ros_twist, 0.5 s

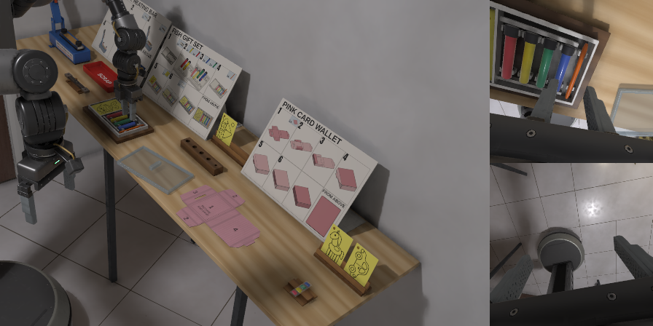R 578 -257 432, 0 0 -100, 0 -100 0, 110. L 246 557 84, 4 -2 -100, 93 -37 5, 36. Base. Camera 1199 -946 1226, -25 76 -60, 91 39 11

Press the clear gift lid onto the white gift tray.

right_twist: {linear: {x: 0.000, y: 0.000, z: 0.000}, angular: {x: 0.00, y: 0.00, z: 0.00}}
right_gripper: {position: 0.110}
left_twist: {linear: {x: 0.179, y: -0.142, z: -0.006}, angular: {x: 0.05, y: 0.02, z: 0.14}}
left_gripper: {position: 0.036}
cmd_vel: {linear: {x: 0.000, y: 0.000}, angular: {z: 0.000}}
